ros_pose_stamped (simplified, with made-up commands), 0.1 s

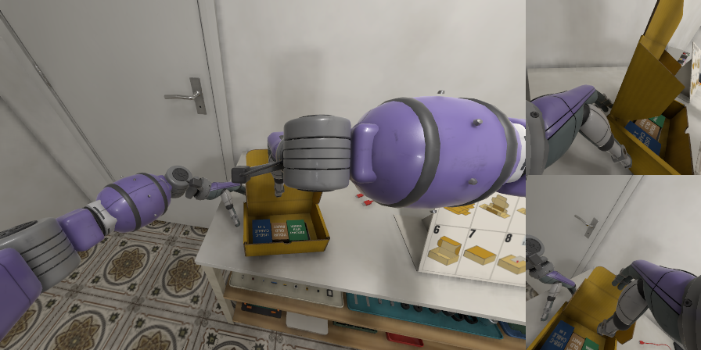R 498 2 1030, 27 4 -96, 95 14 28, 76, tips 15 2 125, 21 92 125, 4 92 126, -13 93 121. L 558 84 818, -37 -64 -67, -88 48 3, 93, tips 15 7 125, 21 -101 125, 4 -101 126, -13 -102 122. Base. Camera 173 6 1312, 74 6 -66, 8 -100 0
right_pose: {position: {x: 0.4978, y: 0.0017, z: 1.0303}, orientation: {x: 0.647, y: 0.749, z: 0.106, w: 0.090}}
right_gripper: {position: 0.0757}
right_thumb: {thumb_x: 0.0154, thumb_y: 0.0016, thumb_z: 0.1246}
right_index: {index_x: 0.0211, index_y: 0.0922, index_z: 0.1254}
right_middle: {middle_x: 0.0039, middle_y: 0.0923, middle_z: 0.1255}
right_ring: {ring_x: -0.0127, ring_y: 0.0928, ring_z: 0.1211}
left_pose: {position: {x: 0.5582, y: 0.0835, z: 0.8179}, orientation: {x: 0.471, y: -0.784, z: 0.196, w: 0.354}}
left_gripper: {position: 0.0933}
left_thumb: {thumb_x: 0.0151, thumb_y: 0.0072, thumb_z: 0.1245}
left_index: {index_x: 0.0213, index_y: -0.1010, index_z: 0.1253}
left_middle: {middle_x: 0.0041, middle_y: -0.1011, middle_z: 0.1258}
left_ring: {ring_x: -0.0126, ring_y: -0.1019, ring_z: 0.1220}
base: {forward: 0.0000, left: 0.0000, turn_left: 0.000}

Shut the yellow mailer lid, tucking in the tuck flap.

right_pose: {position: {x: 0.5277, y: 0.0173, z: 1.0571}, orientation: {x: 0.647, y: 0.753, z: 0.113, w: 0.040}}
right_gripper: {position: 0.0590}
right_thumb: {thumb_x: 0.0154, thumb_y: 0.0116, thumb_z: 0.1246}
right_index: {index_x: 0.0211, index_y: 0.0812, index_z: 0.1254}
right_middle: {middle_x: 0.0039, middle_y: 0.0813, middle_z: 0.1255}
right_ring: {ring_x: -0.0127, ring_y: 0.0808, ring_z: 0.1211}
left_pose: {position: {x: 0.5544, y: 0.0802, z: 0.8169}, orientation: {x: 0.471, y: -0.784, z: 0.196, w: 0.354}}
left_gripper: {position: 0.0929}
left_thumb: {thumb_x: 0.0151, thumb_y: 0.0073, thumb_z: 0.1246}
left_index: {index_x: 0.0212, index_y: -0.1003, index_z: 0.1253}
left_middle: {middle_x: 0.0042, middle_y: -0.1013, middle_z: 0.1258}
left_ring: {ring_x: -0.0126, ring_y: -0.1021, ring_z: 0.1220}
base: {forward: 0.0000, left: -0.0001, turn_left: 0.000}
